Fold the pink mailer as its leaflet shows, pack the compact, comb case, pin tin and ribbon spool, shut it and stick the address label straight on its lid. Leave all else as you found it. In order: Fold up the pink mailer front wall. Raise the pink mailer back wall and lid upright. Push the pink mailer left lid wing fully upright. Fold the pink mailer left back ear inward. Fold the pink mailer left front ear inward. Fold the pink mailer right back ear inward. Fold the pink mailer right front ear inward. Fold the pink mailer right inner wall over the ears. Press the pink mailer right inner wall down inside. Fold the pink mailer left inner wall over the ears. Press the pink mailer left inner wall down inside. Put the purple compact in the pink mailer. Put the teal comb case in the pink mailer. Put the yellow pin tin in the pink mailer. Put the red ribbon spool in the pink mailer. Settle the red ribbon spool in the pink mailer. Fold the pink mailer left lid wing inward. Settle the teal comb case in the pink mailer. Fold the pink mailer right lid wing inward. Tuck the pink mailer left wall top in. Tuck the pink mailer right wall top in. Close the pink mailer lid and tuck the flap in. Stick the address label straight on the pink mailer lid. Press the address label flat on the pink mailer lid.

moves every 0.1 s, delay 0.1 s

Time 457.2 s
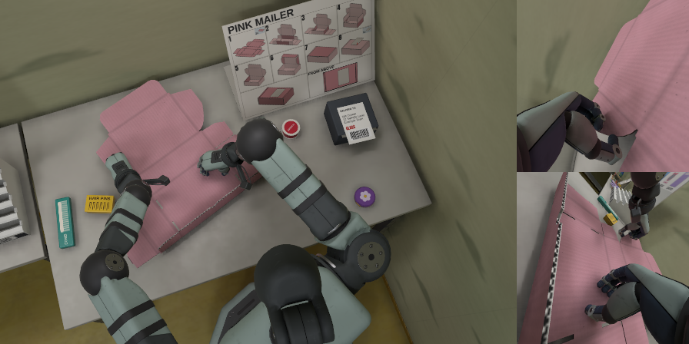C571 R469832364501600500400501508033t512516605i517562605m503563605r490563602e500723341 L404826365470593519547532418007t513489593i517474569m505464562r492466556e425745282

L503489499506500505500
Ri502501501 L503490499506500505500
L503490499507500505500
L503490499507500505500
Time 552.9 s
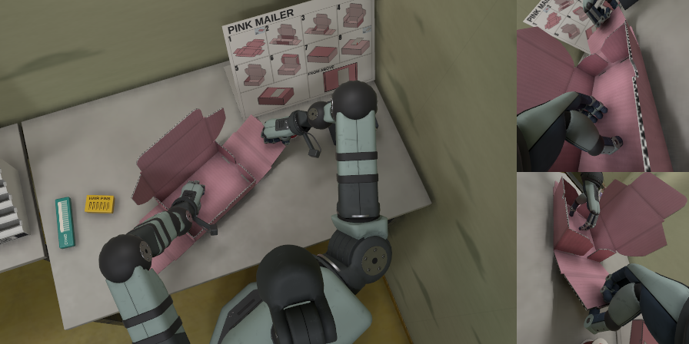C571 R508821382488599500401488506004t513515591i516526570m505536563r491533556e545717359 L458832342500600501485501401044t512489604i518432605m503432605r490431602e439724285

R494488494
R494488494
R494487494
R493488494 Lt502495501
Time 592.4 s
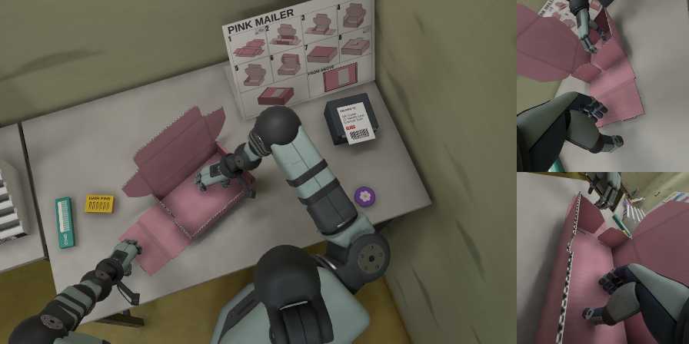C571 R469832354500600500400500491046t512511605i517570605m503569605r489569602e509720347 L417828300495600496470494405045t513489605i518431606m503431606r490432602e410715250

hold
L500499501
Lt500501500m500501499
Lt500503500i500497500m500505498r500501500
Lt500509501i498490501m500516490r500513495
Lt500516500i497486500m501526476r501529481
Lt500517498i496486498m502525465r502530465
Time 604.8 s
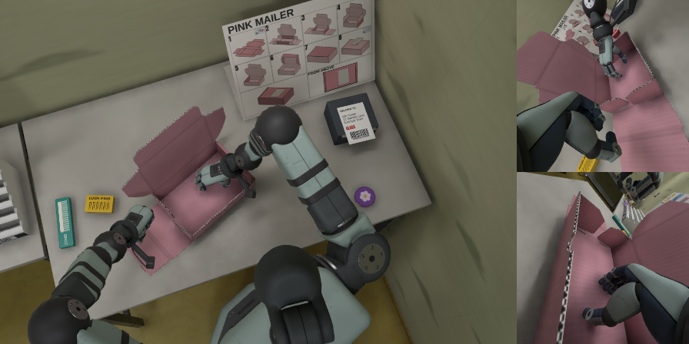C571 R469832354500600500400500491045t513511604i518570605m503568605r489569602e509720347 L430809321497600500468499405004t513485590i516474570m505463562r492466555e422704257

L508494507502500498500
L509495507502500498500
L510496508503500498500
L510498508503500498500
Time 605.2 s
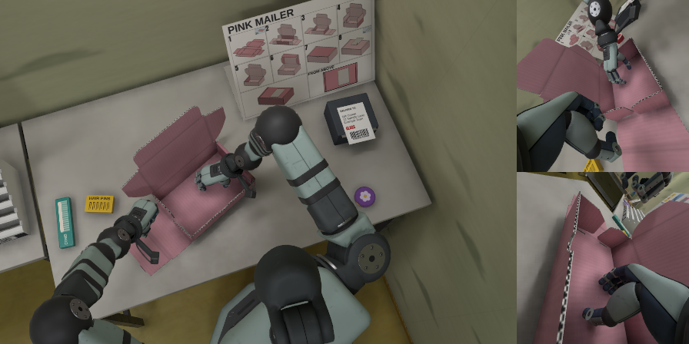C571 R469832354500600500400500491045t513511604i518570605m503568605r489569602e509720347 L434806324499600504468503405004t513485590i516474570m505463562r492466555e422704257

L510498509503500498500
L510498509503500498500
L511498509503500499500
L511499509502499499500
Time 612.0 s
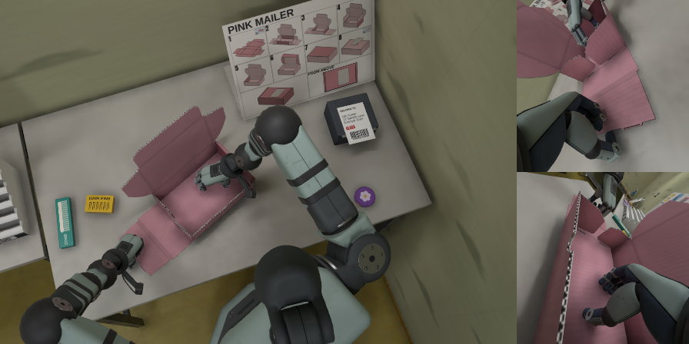C571 R469832354500600500400500491045t513511604i517570605m503568605r489569602e509720347 L418837308495600496467495406004t513485590i516474570m505463562r492466555e409725258

L503501502
L503501503
L503502503
L504502503
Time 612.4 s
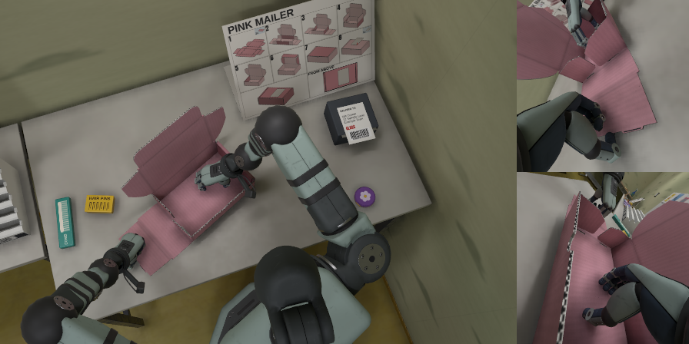C571 R469832354500600500400500491045t513511604i517570605m503567605r489569602e509720347 L418837309495600496467494406004t512486590i516474570m505463562r492466555e409725259

L504501504
L505501505
L505501505
L506501505
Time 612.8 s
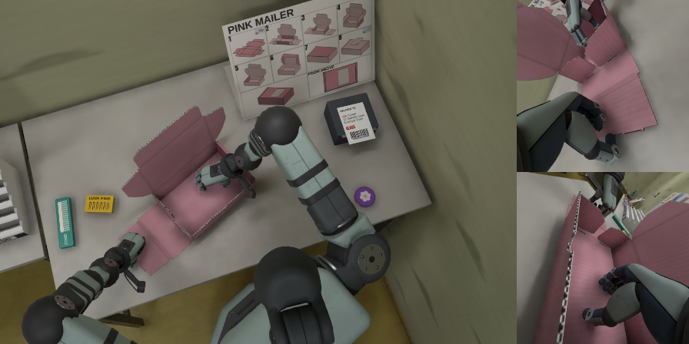C571 R469832354500600501400500491045t513510604i517569605m503567605r489569602e509720347 L419837309495600496467494406006t511487591i516474570m505463562r492466555e410725259

L506501506
hold
hold
L505501505
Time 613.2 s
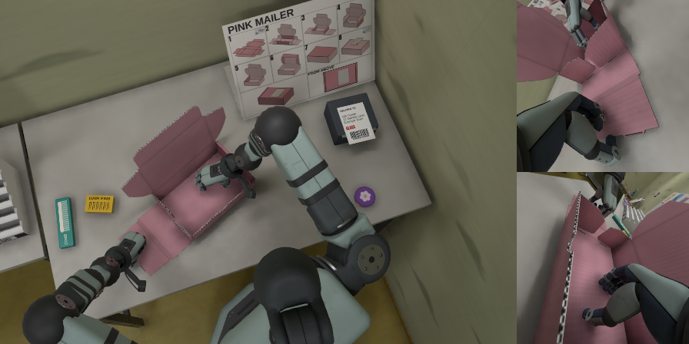C571 R469832354500600501400500491045t512510604i517569605m503567605r489569602e509720347 L419837309495600495467494406007t511488591i516474570m505463562r492466555e410724260

hold
L501500502500500500500
L502499502
L503498503501499500500
L503496503501499500500
L502495503500499501500
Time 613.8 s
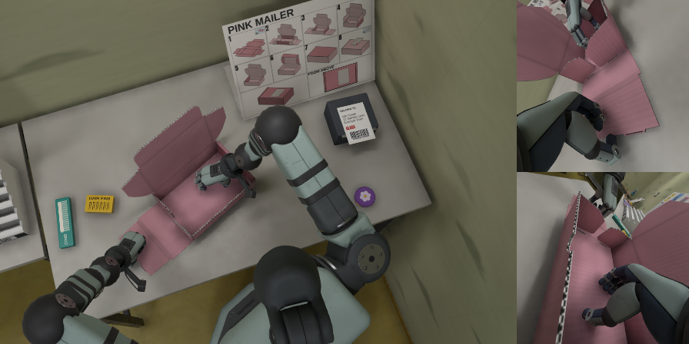C571 R469832354500600500400500491046t513510604i517569605m503567605r489569602e509720347 L419837309494600495467494406006t511487592i516474570m505463562r492466555e410724260

L501493503498500502500
L502493502497500503500
L502493502497500504500
L502493503497500504500
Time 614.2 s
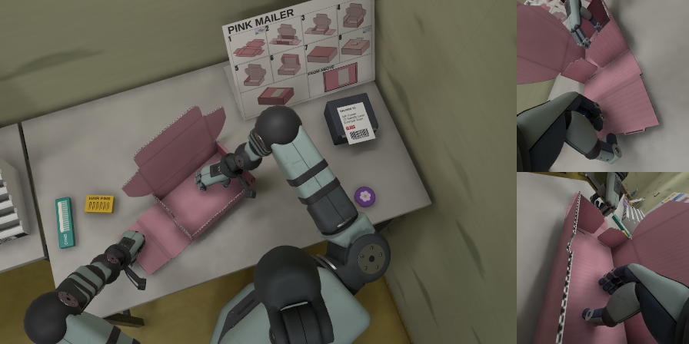C571 R469832354500600500400500491046t513510604i517569605m503567605r489569602e509720347 L419834309490599492468489406005t512487591i516474570m505463562r492466555e413720261

L502493503497500503500
L502493502497500503500
L502493502496499504500
L502493502496499504500
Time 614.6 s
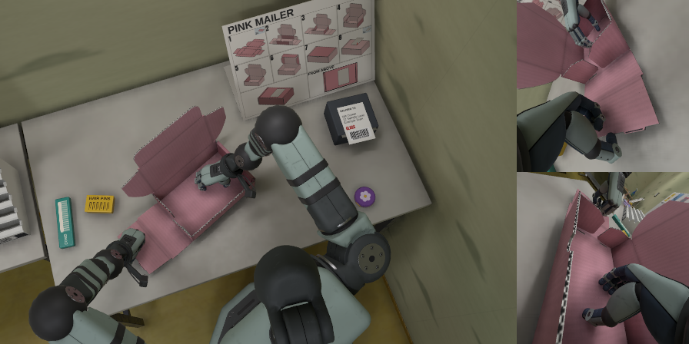C571 R469832354500600500400500491046t513510604i517569605m503567605r489569602e509720347 L419831309485598487469483406005t513486591i516474570m505463562r492466555e417716263

hold
L501498501
R504510499
hold
L501499501
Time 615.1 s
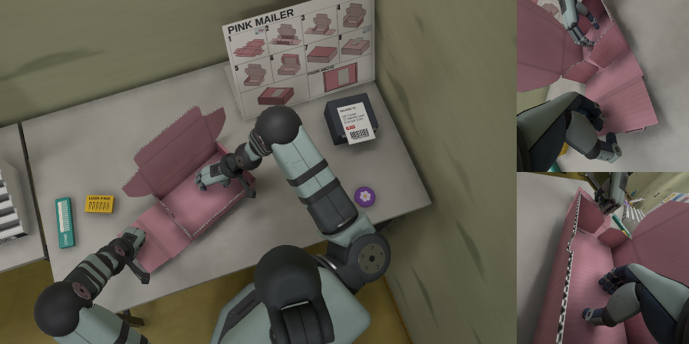C571 R469832354500600500400500491046t513510604i517569605m503568605r489569602e509720347 L419830309484598485470481407005t513486591i516474570m505463562r492466555e418715264

L502496502498501502500
L504493502496501505500
L504492503494500506500
L502492503494500506500
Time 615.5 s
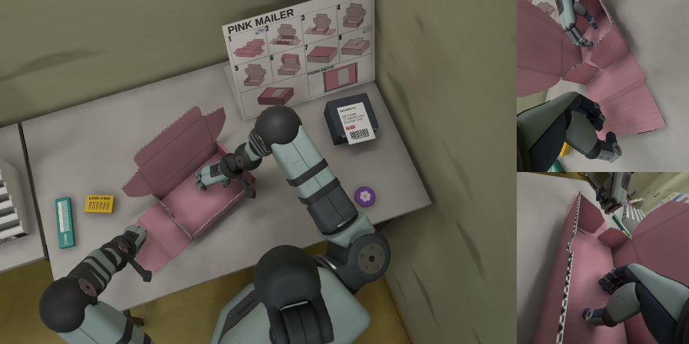C571 R469832354500600500400500491045t513510604i517570605m503568605r489569602e509720347 L420828310478596481470475408004t513485590i516474570m505463562r492466555e423712266

L502492503495500505500
L502492502495500505500
L504492503495500505500
L505492504496500505500
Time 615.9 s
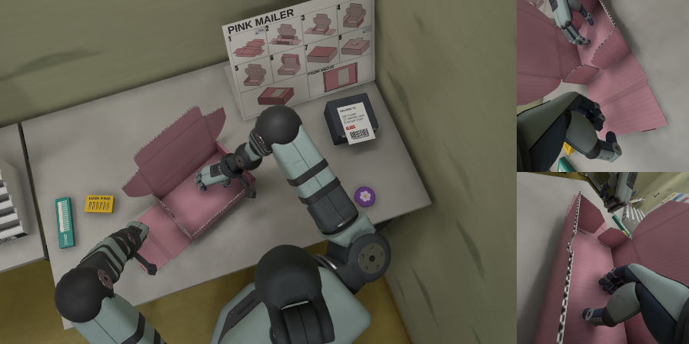C571 R469832354500600500400500491045t513511604i517570605m503568605r489569602e509720347 L420824311471592474472466410004t513485590i516474570m505463562r492466555e430708270

L504492504496500505500
L503492503495500504500
L504492504496500504500
L504493503496500504500
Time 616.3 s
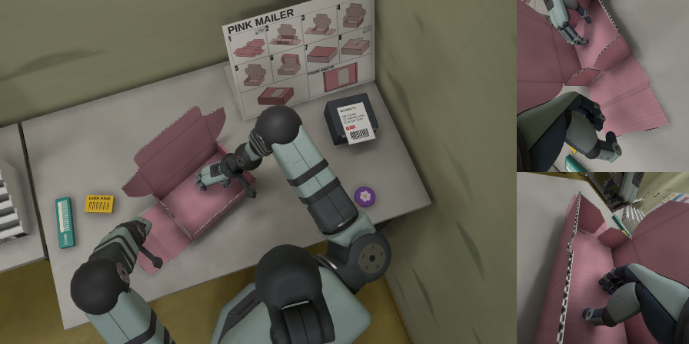C571 R469832354500600500400500491045t513511604i517570605m503568605r489569602e509720347 L422821312465588468475459412004t513485590i516474570m505463562r492466555e437706273

L504492504496500504500
L505492505497500503500
L505493505497500503500
L505494504497500504500
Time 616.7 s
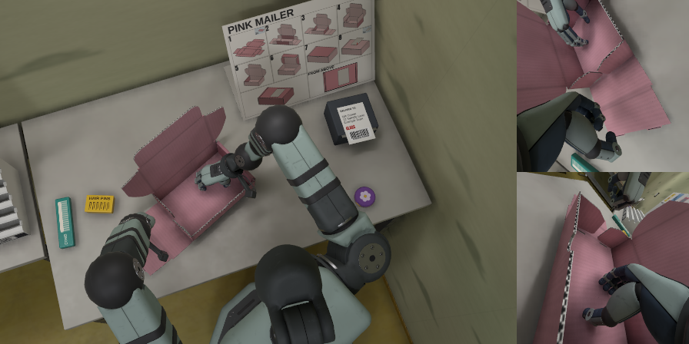C571 R469832354500600500400500491045t513511604i517570605m503568605r489569602e509720347 L423817314461585464477453415004t513485590i516474570m505463562r492466555e442704274

L504494504496500504500e509500504
L504495504497500503500
L503497503498500502500
hold
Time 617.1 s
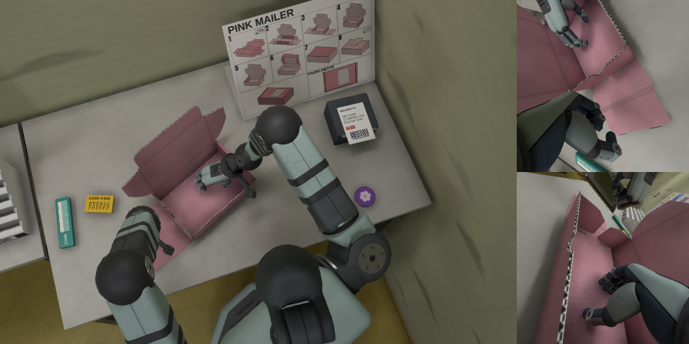C571 R469832354500600500400500491045t513511604i517570605m503568605r489569602e509720347 L425815315457581461479449417004t513485590i516474570m505463562r492466555e446704276

hold
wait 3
L499500500
hold
L499500500
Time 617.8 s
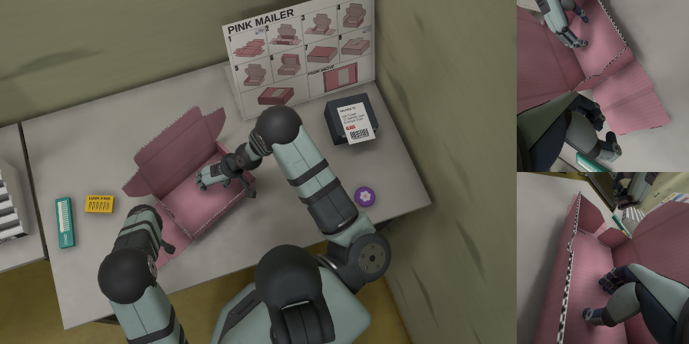C571 R469832354500600500400500491045t513511604i517570605m503568605r489569602e509720347 L425815315457581460479448417004t513485590i516474570m505463562r492466555e446704276

hold
hold
R504508497 L501501494502500498500
R505507495 L502501487504499496500
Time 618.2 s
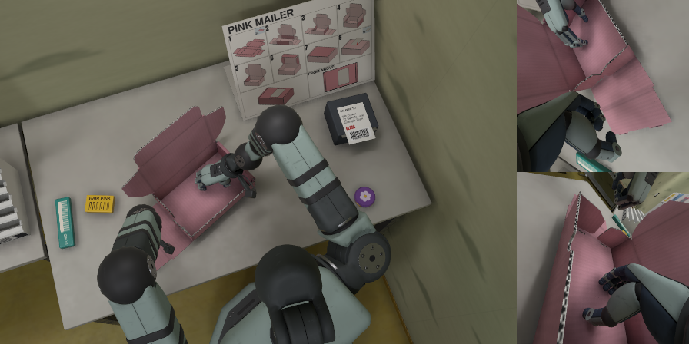C571 R469832354500600500400500491045t512511604i517570605m503568605r489569602e509720347 L425815314458582461479449416004t513485590i516474570m505463562r492466555e445703275

R506507493 L501501483505499496500
R506507491 L501500483505499496500
R507507489 L502500483504499496500
R507506487 L503501483504499496500
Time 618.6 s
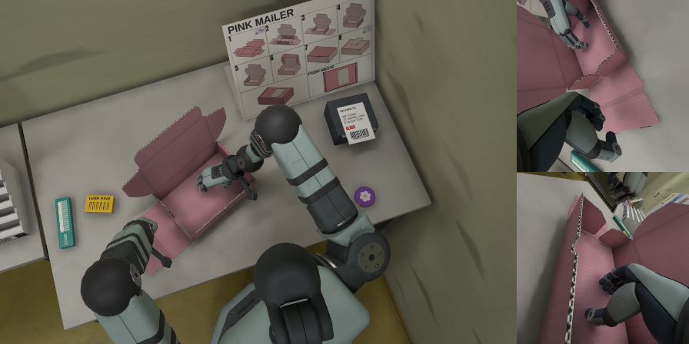C571 R471832351500600500400500491044t512512604i517570605m503567605r489569602e509719347 L426816308463587466477457413004t513485590i516474570m505463562r492466555e440700269

R505506490 L503501483505499496500
R504506492 L502501484505499495500
R504506492 L501502484504499495500e481500485
R505506491 L502503484504499496500
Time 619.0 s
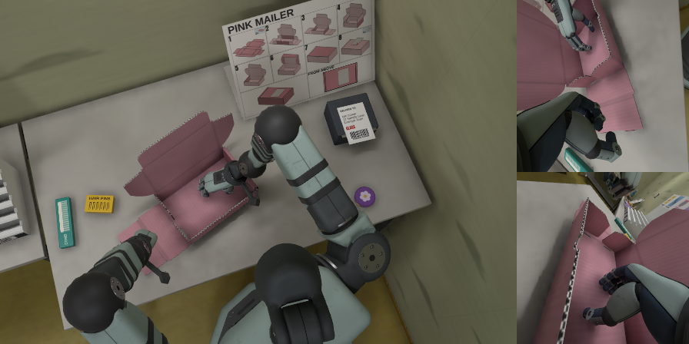C571 R472832348500600501400500491045t511511604i517570605m503567605r489569602e509719346 L427816301470591472476464410004t513485590i516474570m505463562r492466555e434699263

R506506490 L502503483505499496500
R506507489 L503502483505499496500
R506507488 L503501483504500496500
R507507488 L503501483504500496500
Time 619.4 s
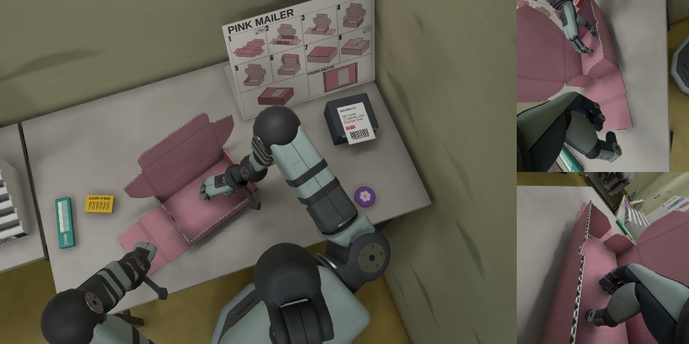C571 R472832346500600501400500491044t508512604i516570605m503568605r489569602e508718346 L428818294475594478475472407004t513485590i516474570m505463562r492466555e427699257

R507508488 L502501483505499496500
R506508488 L502501484505499496500
R505508488 L501504485506499495500
R505507488 L500508487507498494500
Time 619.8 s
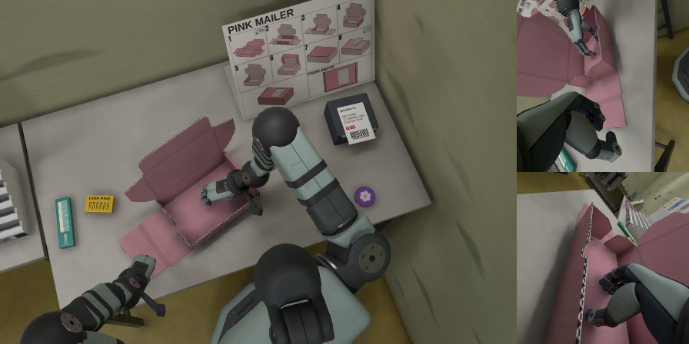C571 R473832342500600501400500491044t508512604i516570605m503567605r489569602e508718345 L429818288482597485475481405004t513485590i516474570m505463562r492466555e419702247

R505508488 L499511487507498494500
R505508489 L500511487508499495500
R507507489 L501511487508499495500
R508507489 L500511487508498494500
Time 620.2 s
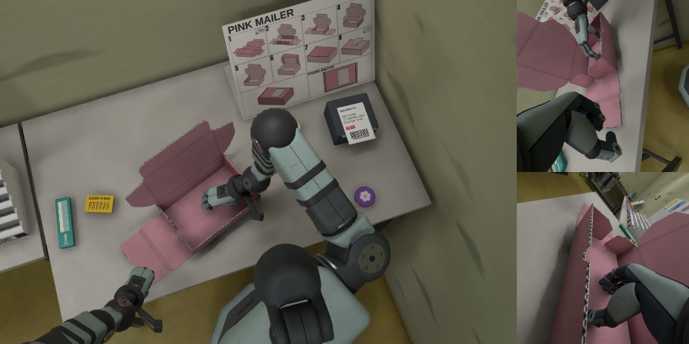C571 R474832339500600501400500491045t508512604i516570605m503568605r489569602e507718344 L429823283490599496476494403004t513485590i516474570m505463562r492466555e408711236

R507507489 L500511487508498494500
R507507489 L500512488508498494500
R507507489 L501512488508499494500
R507507489 L502511488508499495500
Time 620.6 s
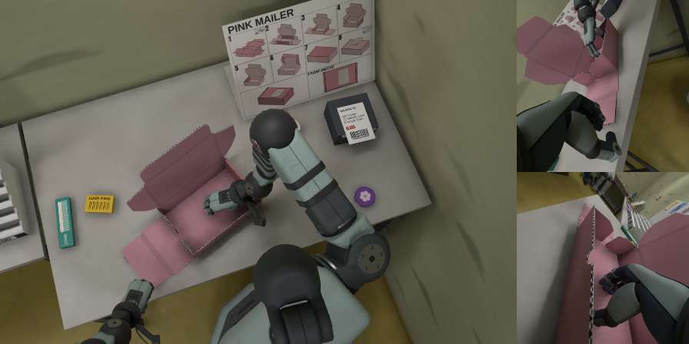C571 R475832335500600501400500491044t508512604i516571605m503568605r489569602e507718344 L429828278500600508478507403004t513485590i516474570m505463562r492466555e400723222

L502506492505499497500
hold
hold
hold
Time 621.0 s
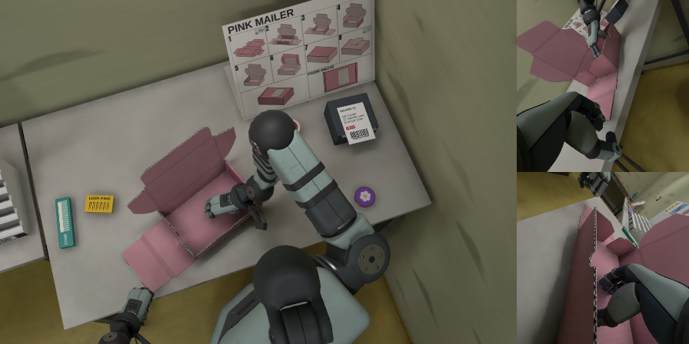C571 R476832334500600501400500491045t508512604i516571605m503568605r489569602e506718344 L429830276502599512479512403004t513485590i516474570m505463562r492466555e399727217

R504507498
hold
hold
L502499501
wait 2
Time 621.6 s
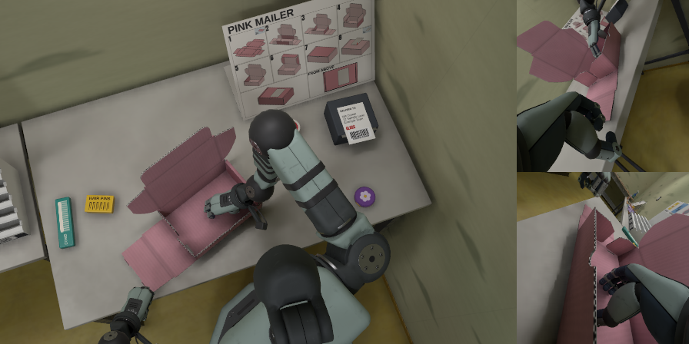C571 R476832334500600501400500491045t508512604i517571605m503568605r489569602e506718344 L429830276502599512479512403004t513485590i516474570m505463562r492466555e399727217

hold
R505507494499499499500
R507508490499497499500
R508508488500496499500
R507508488500496499500
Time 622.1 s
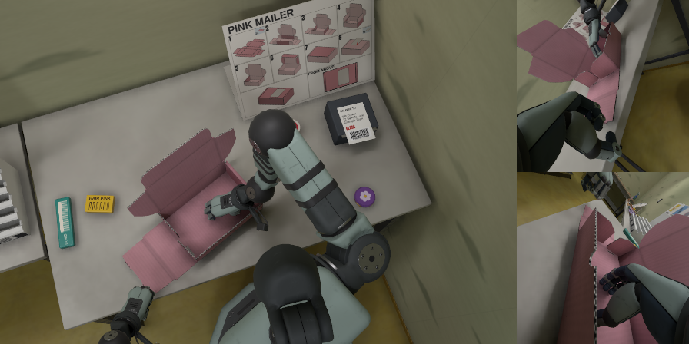C571 R477832332500600501401500488044t508512604i516571605m503568605r489569602e506718344 L429830277502599512479512403004t513485590i516474570m505463562r492466555e399727217

R507508489499496499500
R507508489499496499500
R508507489499496499500
R508507489499496499500
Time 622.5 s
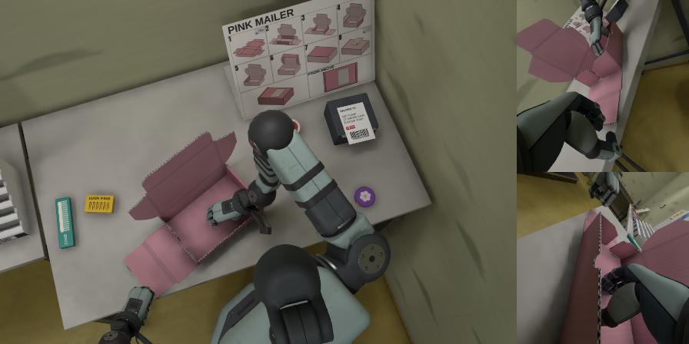C571 R478832328500600501401500483045t508512604i516571605m503568605r489569602e506718344 L429830276502599512479512403004t513485590i516474570m505463562r492466555e399727217

R507507492
hold
hold
hold
R506507494
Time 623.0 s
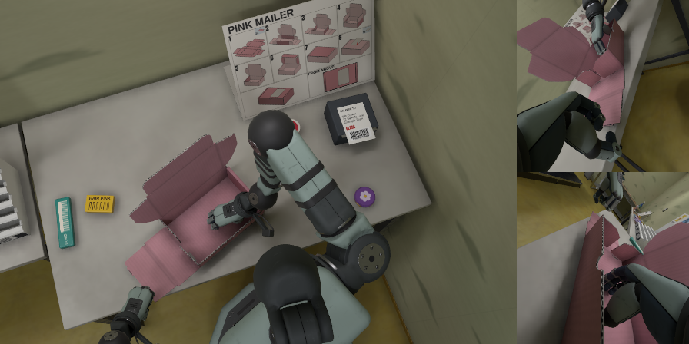C571 R479832327500600501402500481045t508512604i516571605m503568605r489569602e506718344 L429830276502599512479512403004t513485590i516474570m505463562r492466555e399727217

R508507490
R508508487
R508508488
R508508487
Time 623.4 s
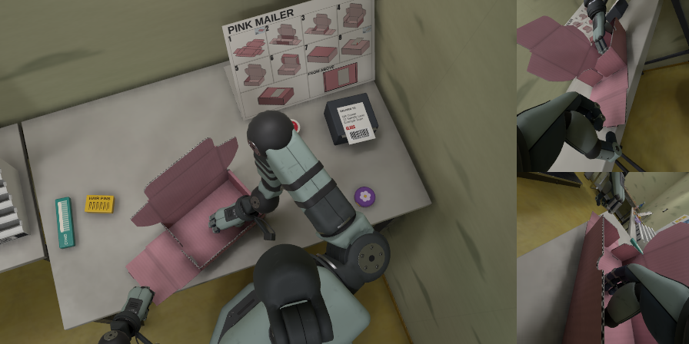C571 R480832323500600501402500481045t507512604i516571605m503568605r489569602e505719344 L429830276502599512479512403004t513485590i516474570m505463562r492466555e399727217

R507507488
R506507491
hold
R504507496
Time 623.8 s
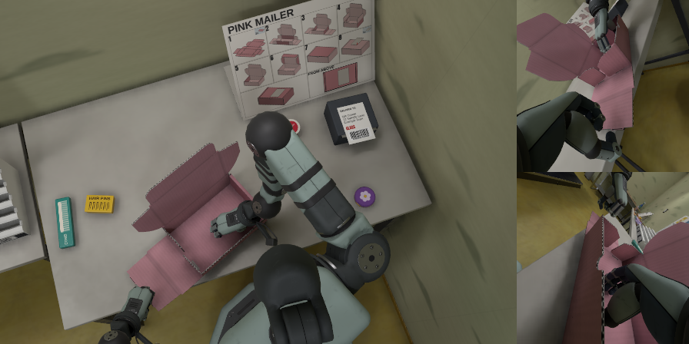C571 R481832321500600501402500481045t507512604i516571605m503567605r489569602e505719343 L429830277502599512479512403004t513485590i516474570m505463562r492466555e399727217

hold
L501500499
L501502499501501499500
L501504499502501499500
L501506498503501500500
L501506498503501500500
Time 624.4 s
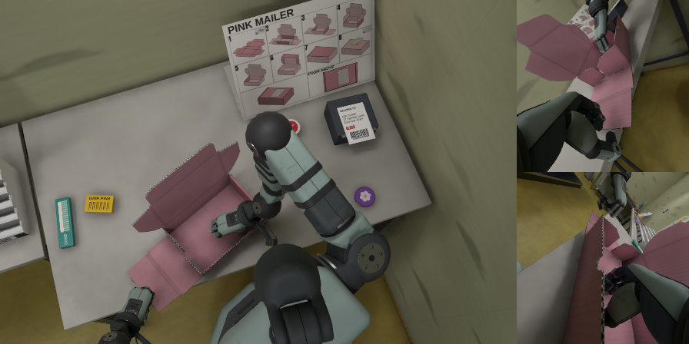C571 R481832321500600501402500481045t507512604i516570605m503567605r489569602e505719343 L429831276503599514479514403004t513485590i516474570m505463562r492466555e398730216

L501505498503501499500
L501505498503501499500
L500506498503501499500
L501505499503501500500
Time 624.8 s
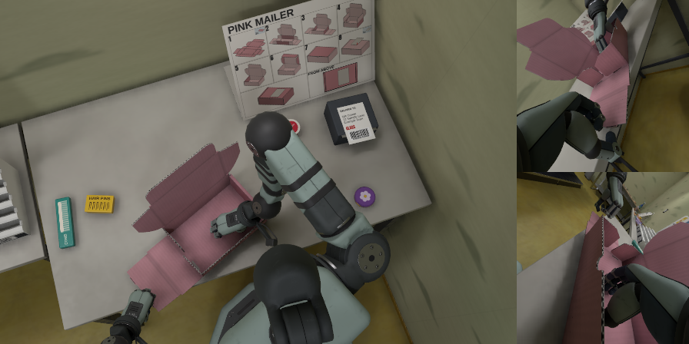C571 R481832321500600501402500481045t507512604i516570605m503567605r489569602e505719343 L429834275505598518477519404004t513485590i516474570m505463562r492466555e397734214

L503504500503501500500
L503505500502500500500
L502505500502500499500
L503504501503500499500
